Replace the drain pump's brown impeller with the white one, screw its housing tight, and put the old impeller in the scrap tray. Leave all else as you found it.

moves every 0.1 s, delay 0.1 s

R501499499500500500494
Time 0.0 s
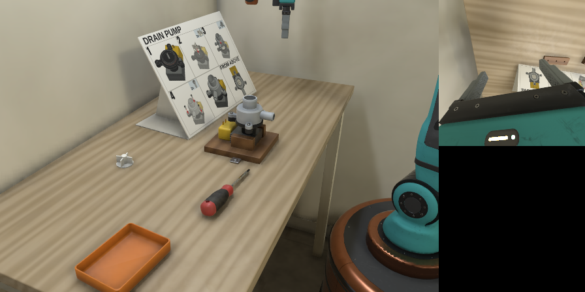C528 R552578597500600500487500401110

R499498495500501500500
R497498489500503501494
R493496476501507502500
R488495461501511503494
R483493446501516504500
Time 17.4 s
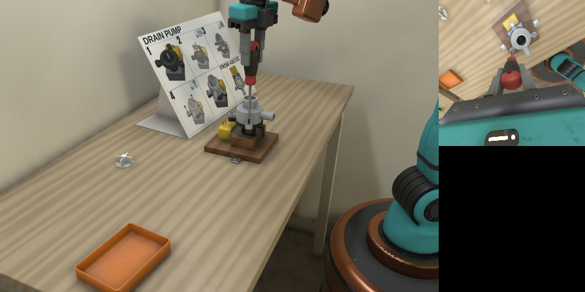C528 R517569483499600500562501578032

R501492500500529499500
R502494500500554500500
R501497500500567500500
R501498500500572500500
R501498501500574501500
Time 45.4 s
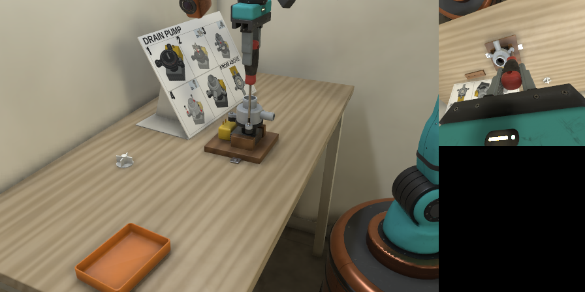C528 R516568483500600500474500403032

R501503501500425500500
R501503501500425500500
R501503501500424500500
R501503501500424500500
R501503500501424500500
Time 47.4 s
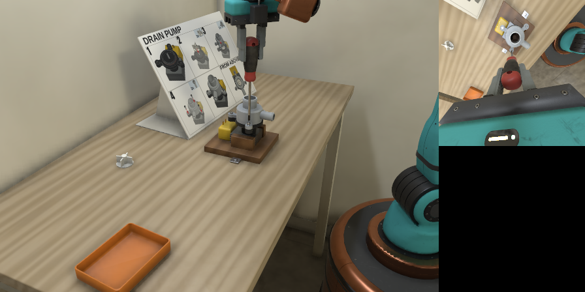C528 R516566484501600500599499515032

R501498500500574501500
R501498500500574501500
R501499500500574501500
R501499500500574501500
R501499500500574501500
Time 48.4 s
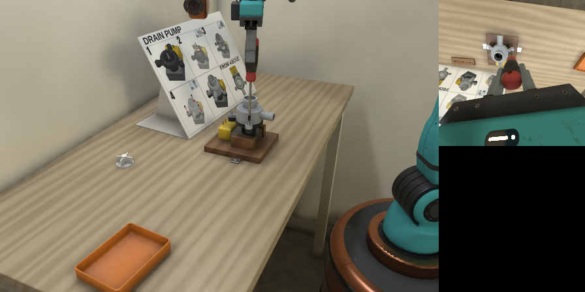C528 R516566484501600499469499405032

R501499500501574500500
R501499500501575500500
R501499500501574500500
R502499500501560500500
R502499500500538500500
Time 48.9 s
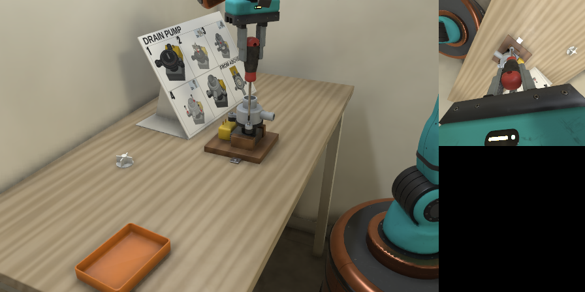C528 R516566484500600500403500474032

R501499500500518500500
hold
hold
hold
R501498500500504500500
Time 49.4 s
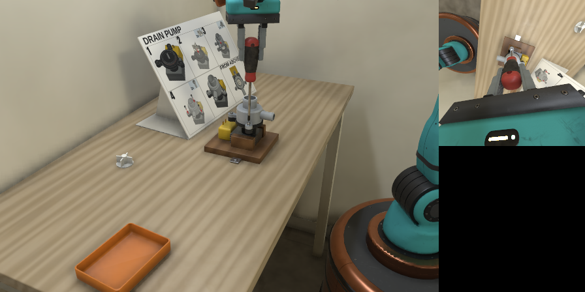C528 R516567484500600500400500490032

R502498500500523500500
R502499500500545500500
R502500500500562500500
R501500500500570500500
R501502500500558499500
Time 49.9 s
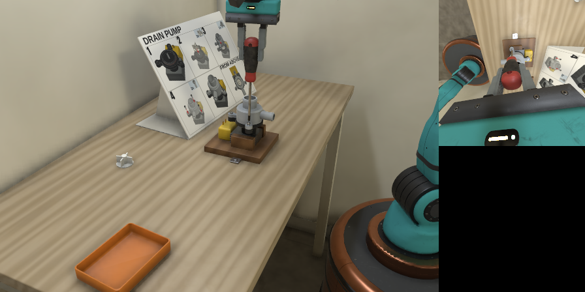C528 R516567484499600500411500545032

R501506500500538499500
R501507500500503499500
R501505500500470500500
R501503500500445500500
R501502501500432500500
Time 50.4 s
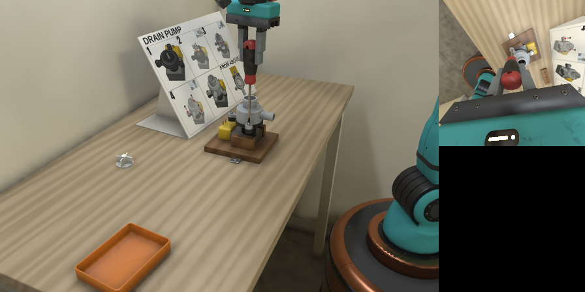C528 R516568483500600500413500549032

R501502501500427500500
R501502501500425500500
R501502500500424500500
R501502500500424500500
R501503500500424500500
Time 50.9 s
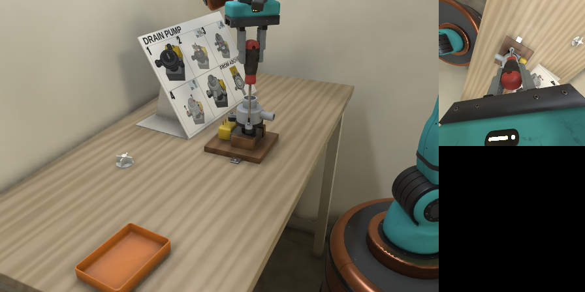C528 R516568483500600500412500453032

R502503500500425500500
R502503500500425500500
R502503500500425500500
R501503501500424500500
R501503501500424499500
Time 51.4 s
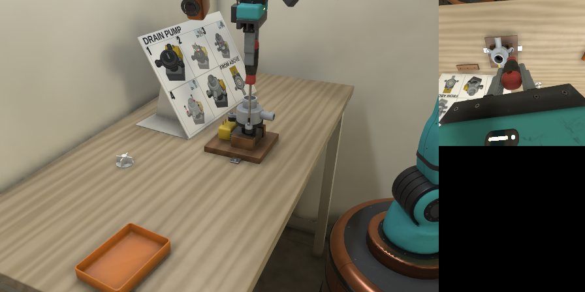C528 R516568483500600500494500400032

R501503501500424499500
R501502500500425500500
R501502500500425500500
R501503500500425500500
R501503501500425500500
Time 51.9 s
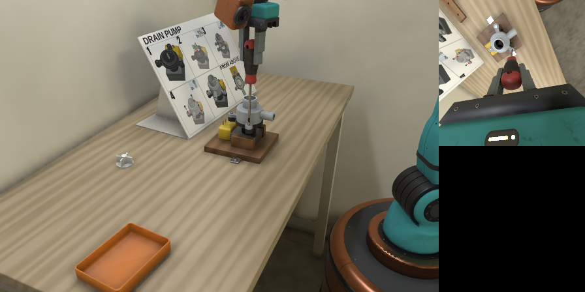C528 R516568483500600500582500442032

R501503501500424500500
R501503501500424500500
R501503500501424500500
R501503500501425500500
R501503500501425500500
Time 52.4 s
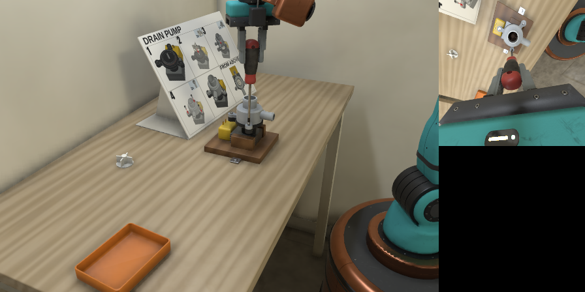C528 R516568483499600500592501540032

R501503500501425499500
R501503500501424499500
R501503500501431500500
R501503500500451500500
hold
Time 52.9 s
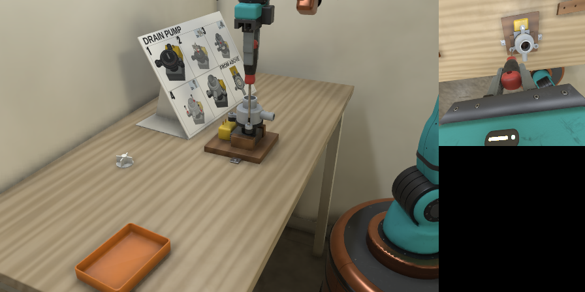C528 R516568483500600500521500598032

hold
hold
hold
hold
R501497500
R501492500500503500500
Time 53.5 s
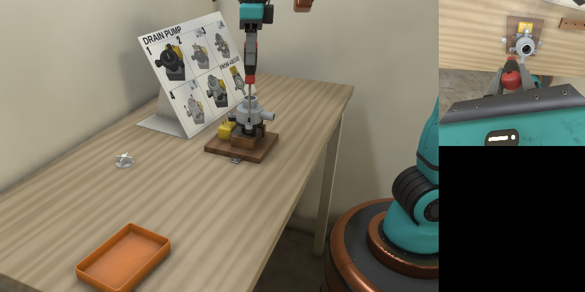C528 R516568483500600500513500599032

R500490500500522500500
R500489500500544500500
R498491500500562500500
R496493500500569500500
R494495501500572500500
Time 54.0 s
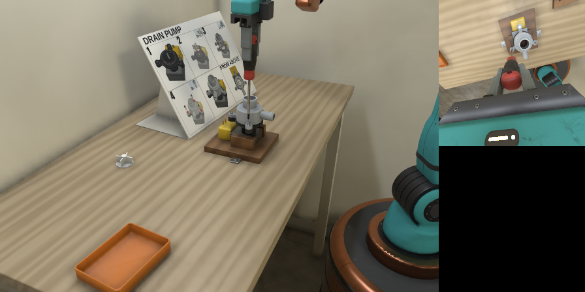C528 R515565483500600500563500577032

R492495501500573500500
R490495502500574501500
R489495503500576501500
R487496505500577501500
R487497507500577501500
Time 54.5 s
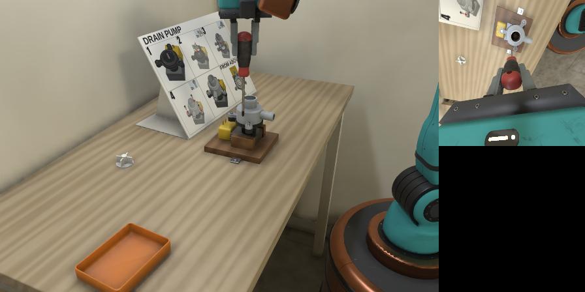C528 R511564484501600501599499487032

R487497509500577501500
R487496511500577501500
R488497513500577501500
R490498515500577501500
R492499517501577501500
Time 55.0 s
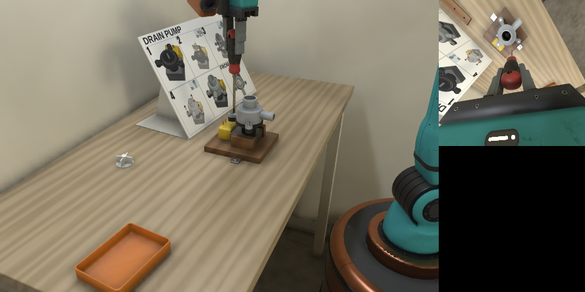C528 R506563488501600500537499407032

R495498518501577500500
R497499518501577500500
R499500518501578500500
R501501517501578500500
R503501516501577500500
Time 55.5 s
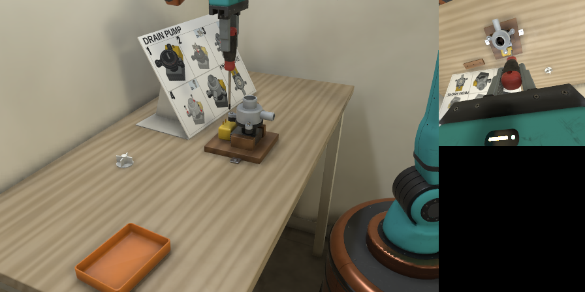C528 R504563495501600499437500422032

R504501514501577500500
R505502512501577500500
R505502510501577500500
R505503508501577500500
R504503506500577499500
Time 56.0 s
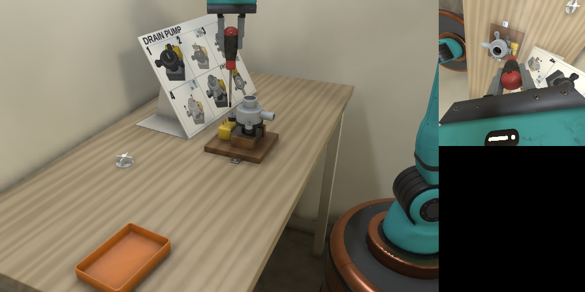C528 R505565500500600500401500517032

R503504504500576499500
R502504503500575499500
R502504501500574500500
R502503500500561500500
R502501500500540500500
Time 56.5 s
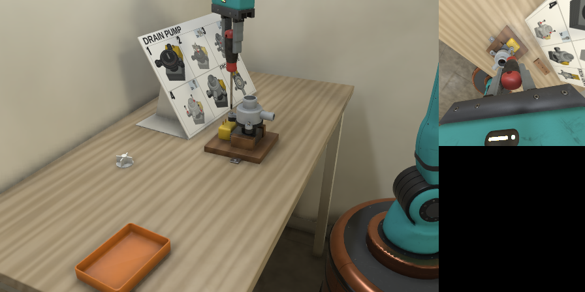C528 R506567501500600500462500592032

hold
hold
hold
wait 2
R501500499
R501501499
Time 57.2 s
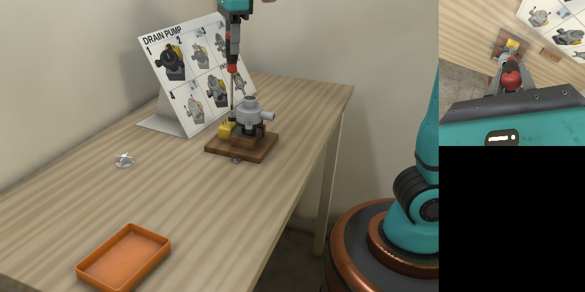C528 R506567501500600500478500597032

R501506499
R501510500500497500500
R501509500500478500500
R501505501500456500500
R500505501500438500500
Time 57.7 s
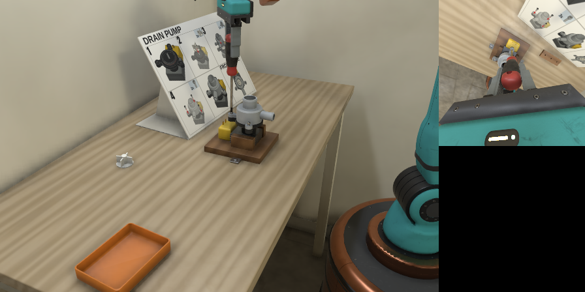C528 R506569501500600500461500592032

R500505500500429500500
R501505500500426500500
R501505500500426500500
R501505500500426500500
R501504500500426500500
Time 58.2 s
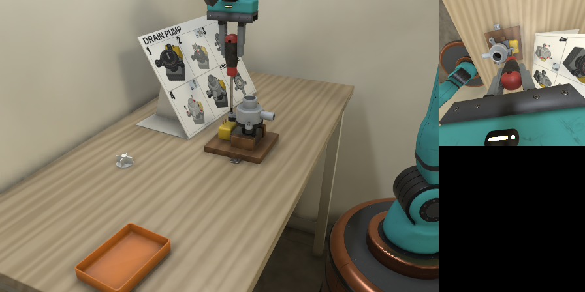C528 R506569501500600500402500519031

R501504500500425500500
R501504500500425500500
R501504500500425500500
R501504500500425500500
R501504500500426500500
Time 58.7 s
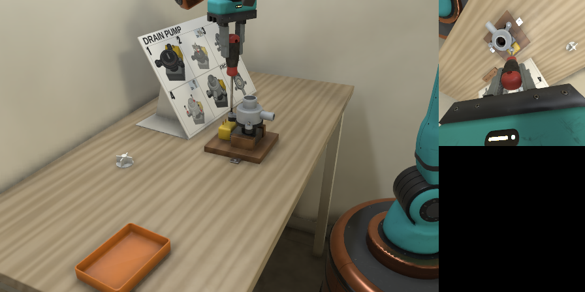C528 R506569501500600500432501426032

R501503500500426500500
R501503501499426500500
R501503501499425500500
R501503501499425500500
R501503500500425500500
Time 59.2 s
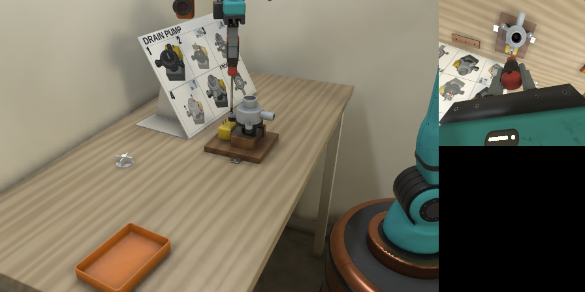C528 R506569501500600500527500404032

R500503500500426500500
R500503500500426500500
R501503500500426500500
R501503500500425500500
R501503500500425500500
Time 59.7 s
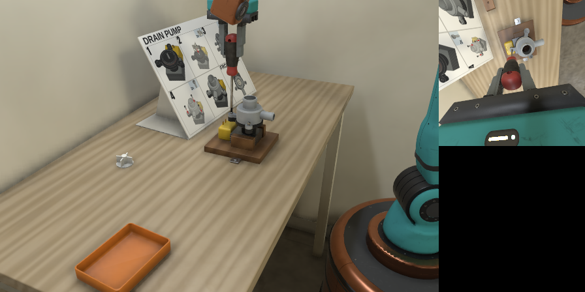C528 R506569501500600500596500471032

R501503500500425500500
R501503500500426500500
R501503500500426500500
R501500499500440500500
R500494499500461500500
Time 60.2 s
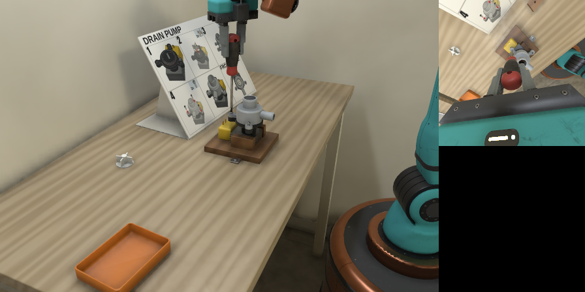C528 R506569501500600500577501564032

R500492499500496500500
R501492499500530500500
R502494500500555500500
R501497500500567500500
R500498500500572500500
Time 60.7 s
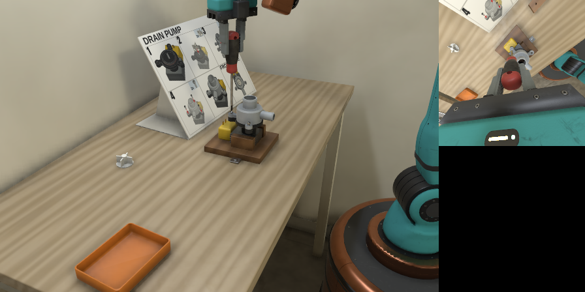C528 R506567501500600500593500537032

R500499500500574501500
R501498500500575501500
R501498501500574501500
R501498501500574501500
R501499501500574501500
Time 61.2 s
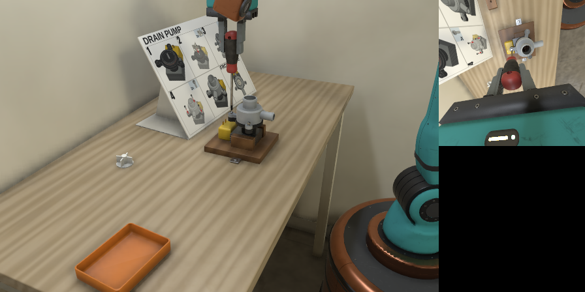C528 R506567501500600500580500440032

R501499500500575501500
R502499500500575501500
R502498500500574500500
R501499500500574500500
R501499500500574500500
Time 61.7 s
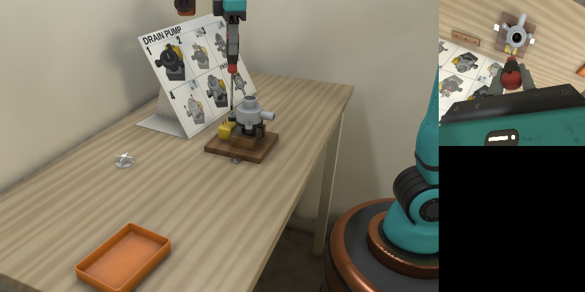C528 R506567501500600499491499400032

R501499500501574500500
R502498500501574500500
R502498500501575500500
R501498500500575500500
R501499500500573500500
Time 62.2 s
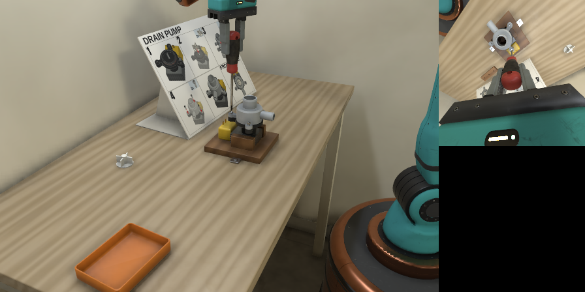C528 R506567501500600500410500455032

R501499500500556500500
R501499500501534499500
hold
hold
R501499500500501500500
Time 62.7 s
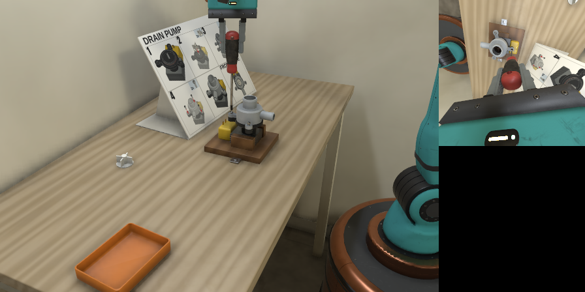C528 R506567501500600500400500504032

hold
R501498500500501500500
R501498500500518500500
R501499500500541500500
R502499500500560501500
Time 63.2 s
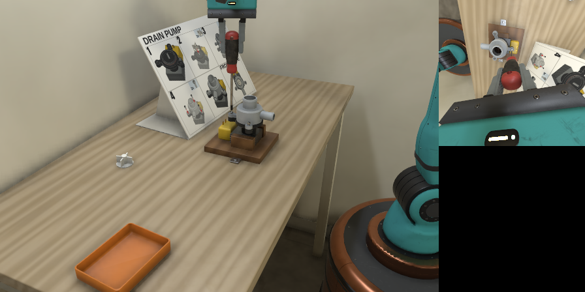C528 R506567501500600500402500519032

R502500500500569500500
R501502500500562500500
R501506500500542499500
R500507500500511499500
R501505500500476499500
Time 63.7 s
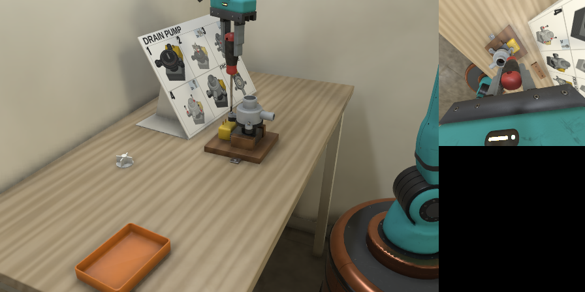C528 R506569501500600500438500578032

R501503501500449500500
R501502501500434500500
R501502501500427500500
R501502500500425500500
R501502500500425500500
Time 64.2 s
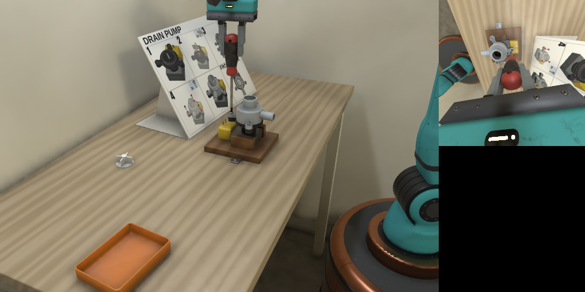C528 R506569501501600500400501509032

R502502500500425500500
R502502500500425500500
R502502501500424500500
R501502501500424500500
R501502501500424500500
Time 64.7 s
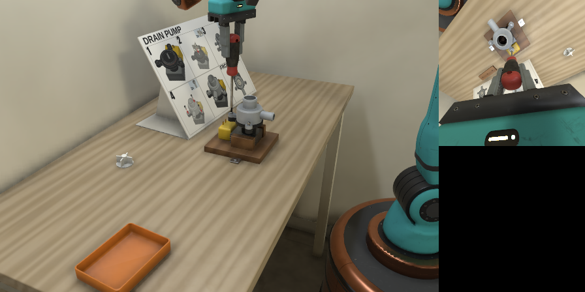C528 R506569501500600500440500420032

R501502501500425500500
R501502500500425500500
R501502500500425500500
R501502500500424500500
R500502500500424500500
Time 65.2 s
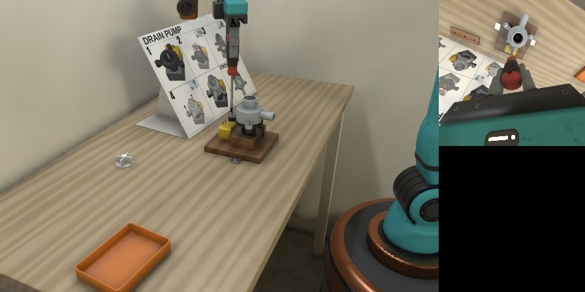C528 R506569501500600500537500407032

R500502501500424500500
R500502500500425500500
R501502500500425500500
R501502500500425500500
R501502500500424500500
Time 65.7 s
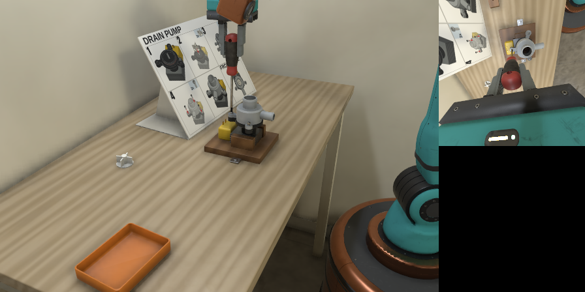C528 R506569501500600500598500482032

R501502500500424500500
R501502500500424500500
R501500500500431500500
R501496500500452500500
R501492500500480500500
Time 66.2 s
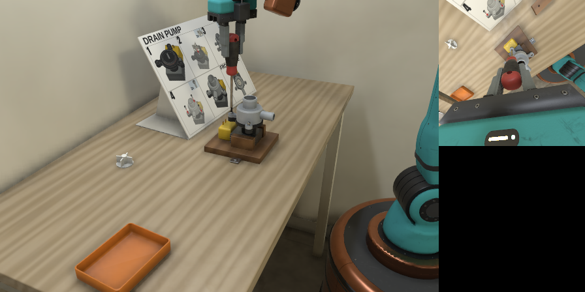C528 R506569501500600500572500570032

R501492500501517500500
R502493500501545500500
R501496500500564500500
R501498500500571501500
R501498500500574501500
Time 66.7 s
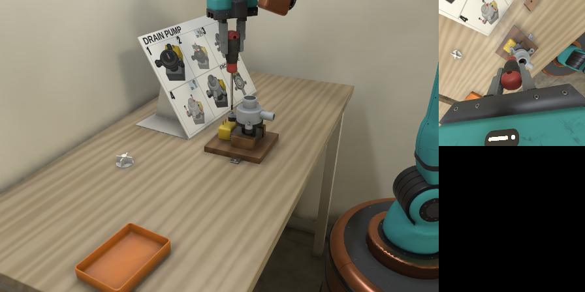C528 R506567501501600501597499526032

R501499500500574501500
R501499500500574501500
R501499501500574501500
R501498501500574501500
R501498500500575501500
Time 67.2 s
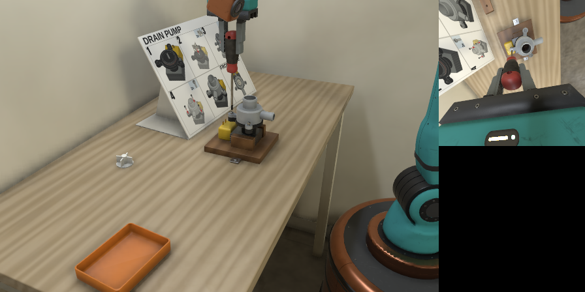C528 R506567501501600500573500431032

R501498500500575501500
R501498500500574501500
R501499500500574500500
R501499500500574500500
R501499500501575500500
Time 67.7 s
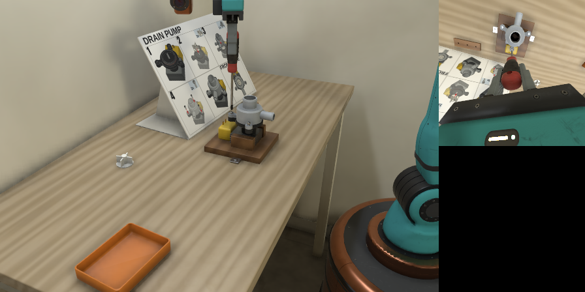C528 R506567501501600499480499402032

R502498500501575500500
R502498500501574500500
R502498500501574500500
R501499500500574500500
R501499500500564500500
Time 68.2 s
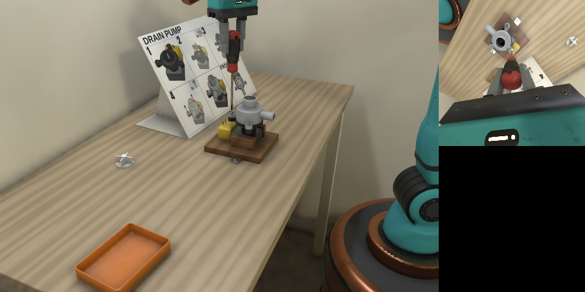C528 R506567501500600499406500466032

R501499500500543500500
hold
hold
hold
hold
